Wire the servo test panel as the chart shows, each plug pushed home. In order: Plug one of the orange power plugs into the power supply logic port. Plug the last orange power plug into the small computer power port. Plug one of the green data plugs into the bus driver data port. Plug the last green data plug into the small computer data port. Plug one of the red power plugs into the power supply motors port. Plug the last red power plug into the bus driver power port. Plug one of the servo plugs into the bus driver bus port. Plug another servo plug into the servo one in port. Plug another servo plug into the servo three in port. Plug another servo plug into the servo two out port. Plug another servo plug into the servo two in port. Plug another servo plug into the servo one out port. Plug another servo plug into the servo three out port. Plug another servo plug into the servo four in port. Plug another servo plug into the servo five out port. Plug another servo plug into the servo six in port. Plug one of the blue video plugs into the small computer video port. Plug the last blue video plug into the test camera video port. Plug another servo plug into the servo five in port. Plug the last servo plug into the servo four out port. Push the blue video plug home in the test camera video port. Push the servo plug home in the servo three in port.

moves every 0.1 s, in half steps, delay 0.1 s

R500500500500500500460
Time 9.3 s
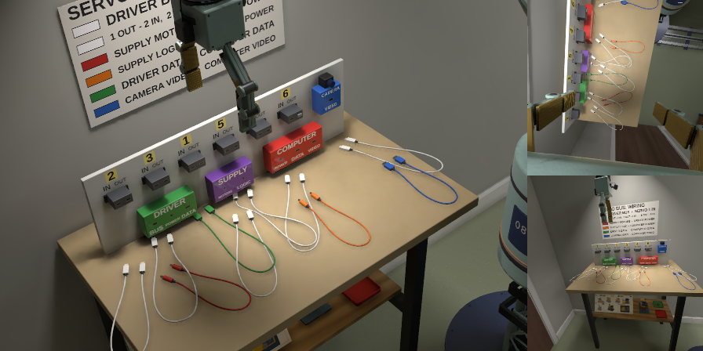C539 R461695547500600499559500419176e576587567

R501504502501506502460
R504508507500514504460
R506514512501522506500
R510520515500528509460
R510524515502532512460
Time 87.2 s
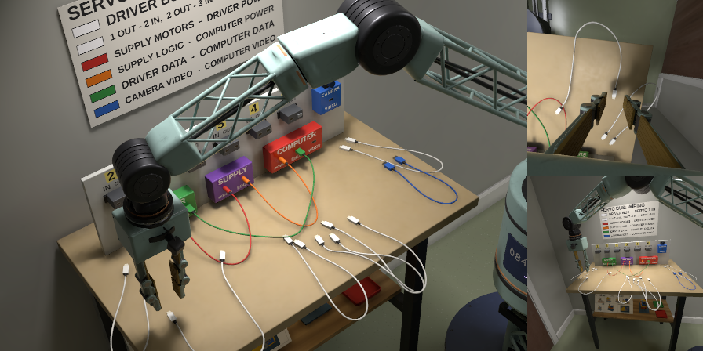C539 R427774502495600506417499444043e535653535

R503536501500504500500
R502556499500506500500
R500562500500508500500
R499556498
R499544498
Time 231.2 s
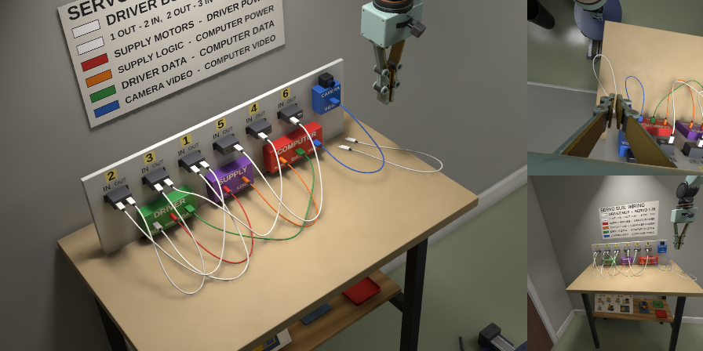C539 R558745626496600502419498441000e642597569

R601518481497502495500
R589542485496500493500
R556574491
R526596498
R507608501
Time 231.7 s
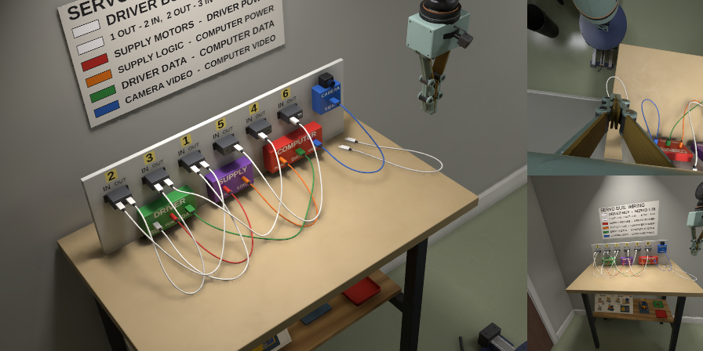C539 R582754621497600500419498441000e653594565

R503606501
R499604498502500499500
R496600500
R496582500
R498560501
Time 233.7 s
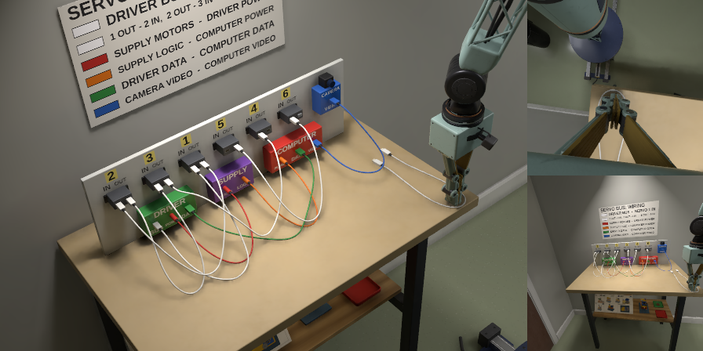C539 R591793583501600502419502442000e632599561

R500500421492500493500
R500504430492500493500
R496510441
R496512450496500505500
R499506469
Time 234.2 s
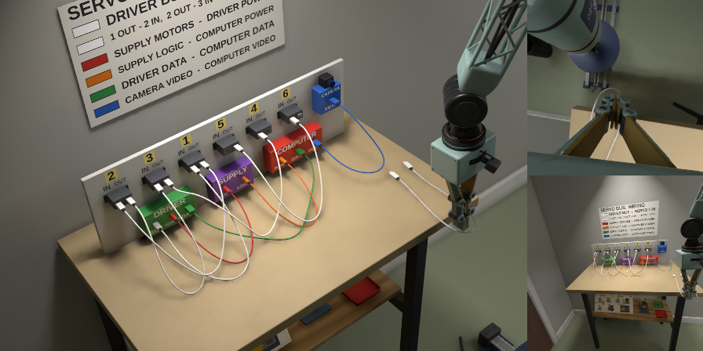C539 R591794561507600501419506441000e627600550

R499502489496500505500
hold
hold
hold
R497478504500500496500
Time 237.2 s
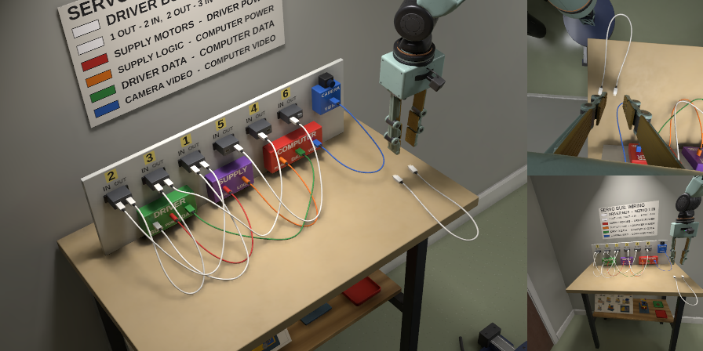C539 R563764604496600505415499448042e640597562

R504516491500502500479
R509540482500506500500
R505570484
R499590494
R497590499
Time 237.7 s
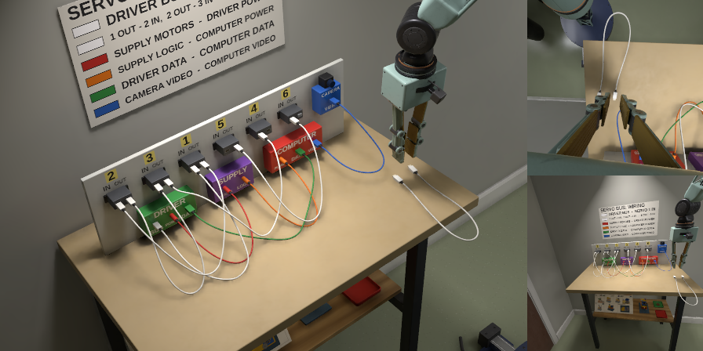C539 R564773602496600506413499450021e635598563

R500572500
R497538508
R491514518
R492500515
R497504506
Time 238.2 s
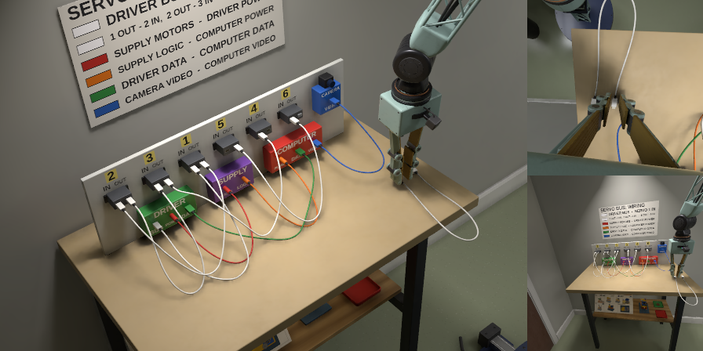C539 R563789603496600506413499450021e622605570

R502512499
R501518497
R499518498
R500514500
hold
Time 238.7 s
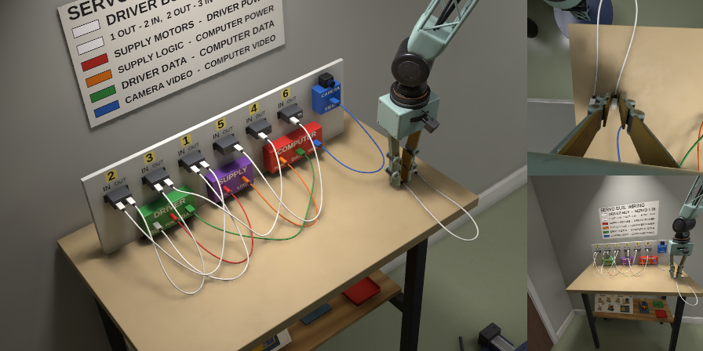C539 R562792604496600506413499450021e620606572

hold
R500506500500500500490
R500506500500500500490
R500506500500500500490
hold
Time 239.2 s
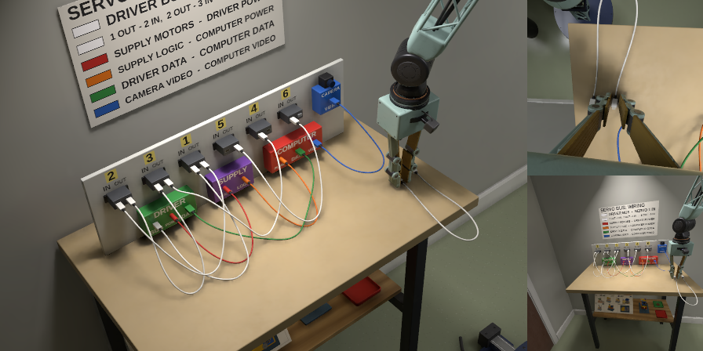C539 R562792604496600505413499450016e619607572

R500504500501500502487
hold
hold
hold
hold
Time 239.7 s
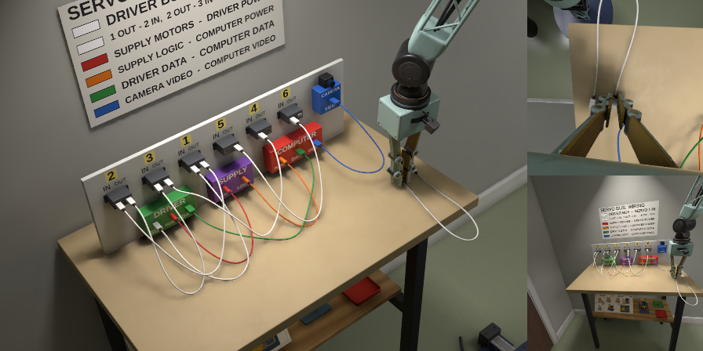C539 R562792604496600506413499450012e620606572

hold
R503486492
R505464484
R506434486
R503414494
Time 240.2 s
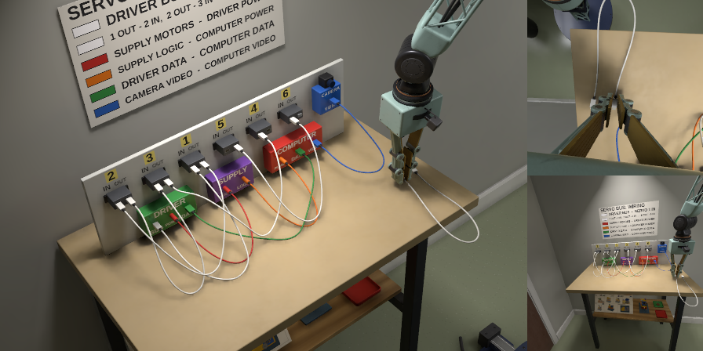C539 R563787602495600506413499450012e623604569

R502398499
R501392502
R496394500
R487398500
R469408496
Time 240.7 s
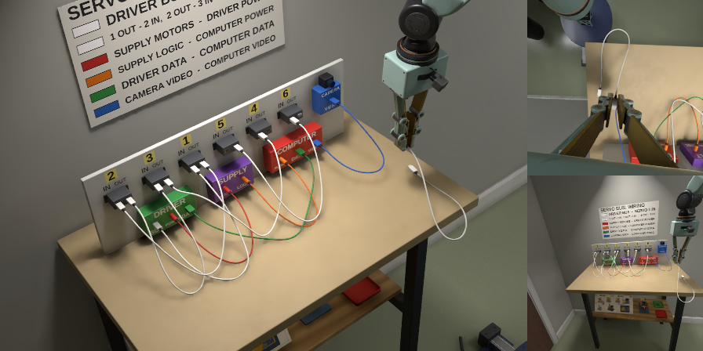C539 R563759601494600506413498450012e643595559

R451422492498498496500
R426456484499496498500
R405488477499496498500
R392504475500496500500
R391504478
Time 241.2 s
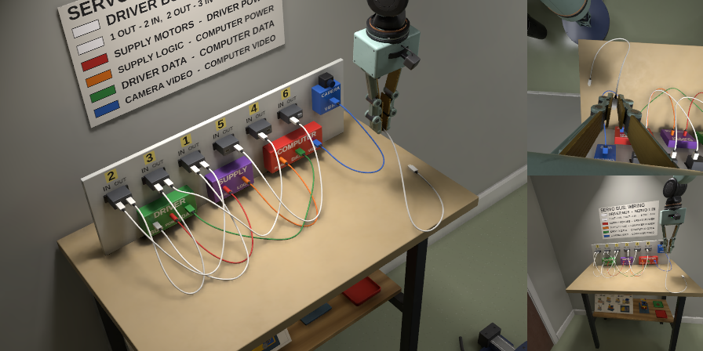C539 R545746598497600506415501448012e641596557

R392502479498496505500
R391500482498496505500
R393498481498496505500
R392496479
R395502476500498504500
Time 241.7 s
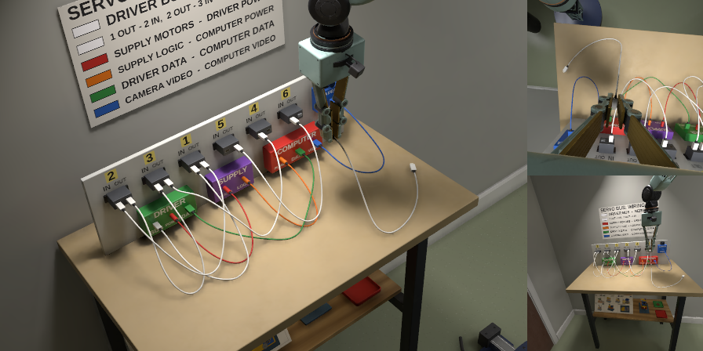C539 R516745592497600506416501445012e619604558

R398506474500496504500
R400508473
R401508475498496505500
R398510477
R399510478500496504500
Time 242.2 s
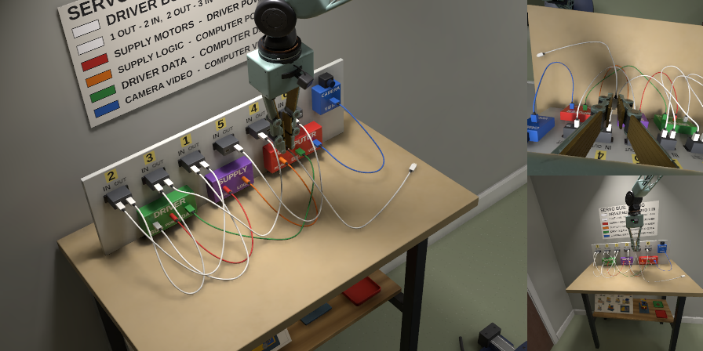C539 R491746586497600506418501443012e599615558

R409508482
R423510486500498504500
R439516500
R452522512
R465526520
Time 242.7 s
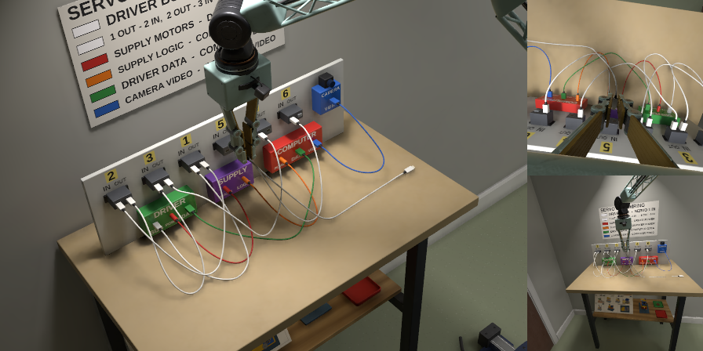C539 R469749582497600506419501442012e581629557

R478524523
R490516514
hold
hold
hold
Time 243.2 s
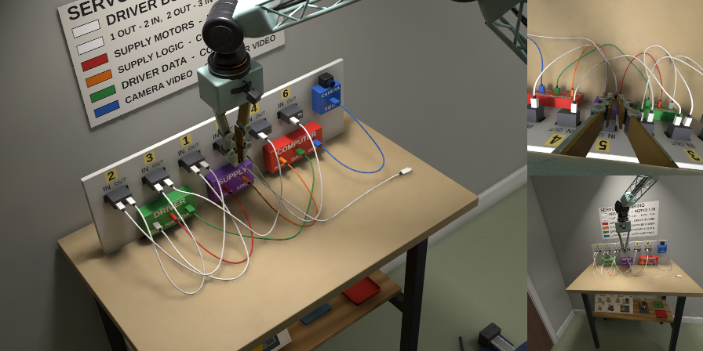C539 R463753586495600505419499442012e577633560

R494500510
R490498519
R490500519
R492502515
R491502514
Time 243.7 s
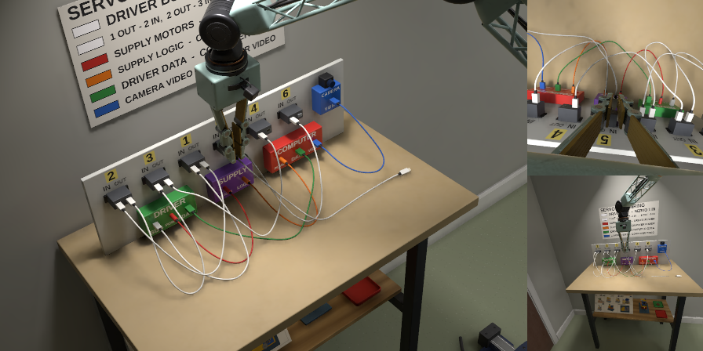C539 R462753589496600505419499442012e575635561

R493498513
R492498511
R490500512
R490500514
R490500516
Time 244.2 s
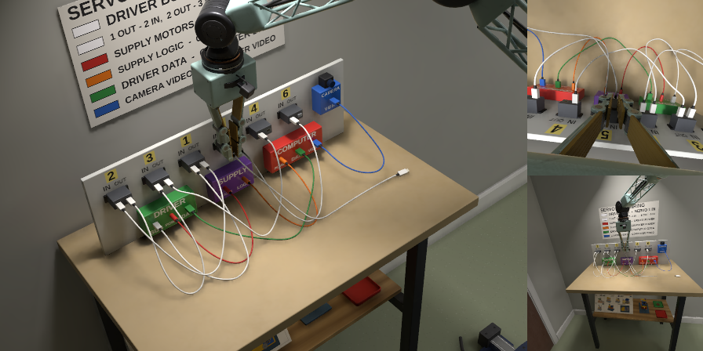C539 R460753592496600505419500442012e573637563

R491500514
hold
hold
hold
hold
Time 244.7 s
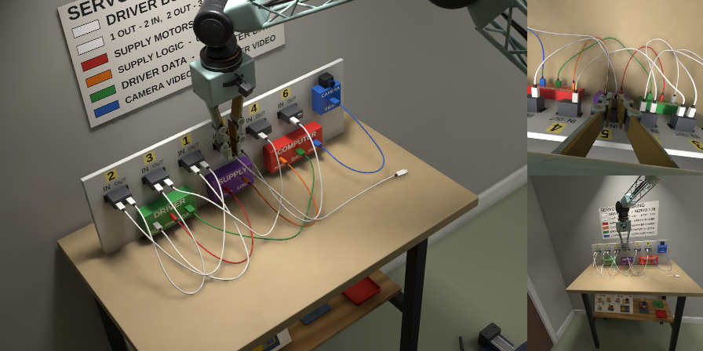C539 R460753592497600504419500442012e573638564

R492500511
R495500507
R498500505504500503514
R499500503504500503505
hold
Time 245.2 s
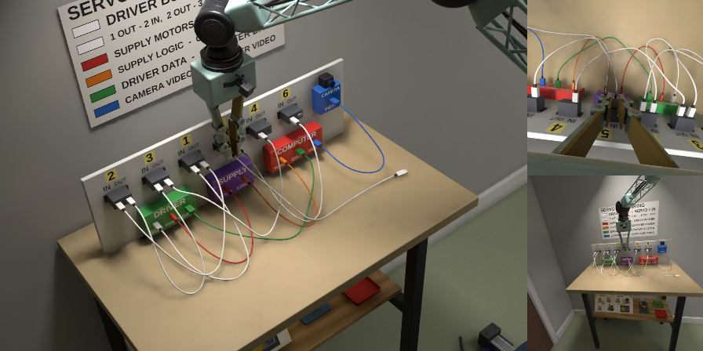C539 R460753592496600505419499442018e573637564

hold
hold
hold
hold
hold
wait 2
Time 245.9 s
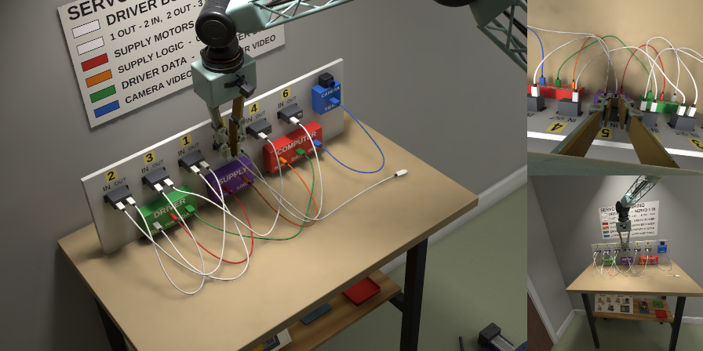C539 R459753592495600506419499442017e574637563

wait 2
R512480496
R523464492500502500525
R539466498500514500500
R548490506500526500500
R559500514499532498500
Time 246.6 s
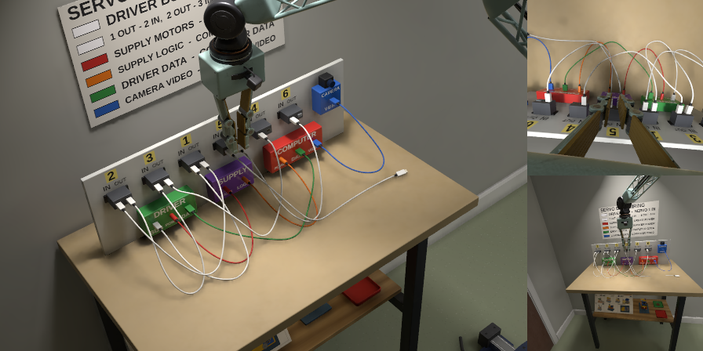C539 R466748592495600506415499447021e579632562

R567496517499536498500
R573498518499536498500
R576500517499536498500
R577496514499536498500
R574492511500536496500
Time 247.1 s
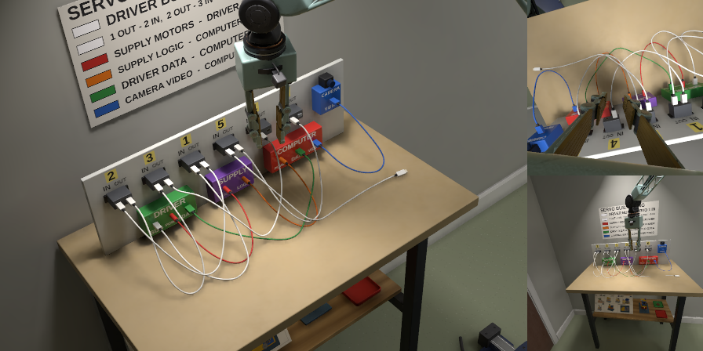C539 R485748596496600507402498479042e592621563

R571494510500536496500
R571498510500536496500
R573498514500536496500
R570498518500536496500
R572498517498536496500
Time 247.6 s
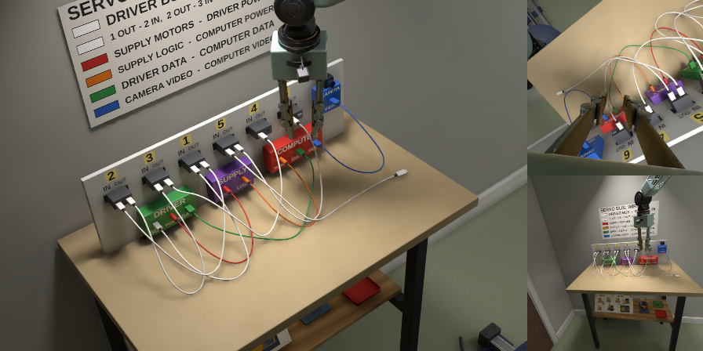C539 R505747599499600507401498513042e605612563

R574498513499536498500
R574498513501536497500
R571496515500536496500
R571498515500536496500
R574498513500536496500
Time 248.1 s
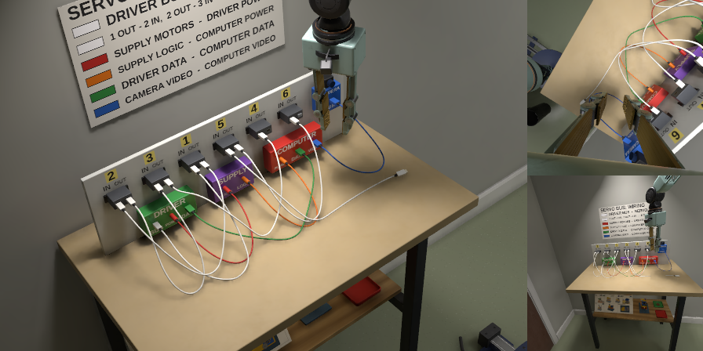C539 R524746603501600507411498546042e619605563

R577498514500536496500
R578498516500536496500
R577500518499536498500
R572502517499534498500
R569500516500534496500
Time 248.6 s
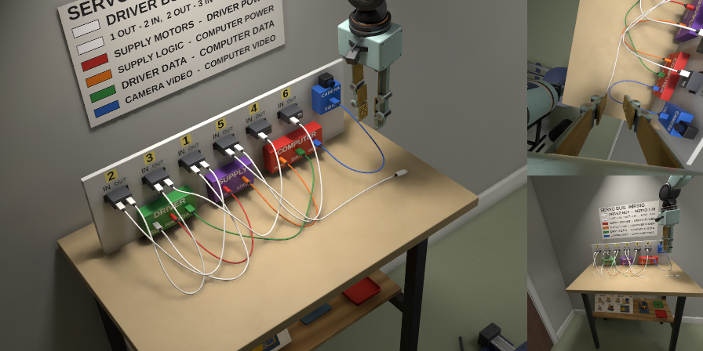C539 R545746606503600505432498573042e632599563

R563498512500534496500
R555502510500528496500
R543512509501520497500
R530524505501510497500
R521526501
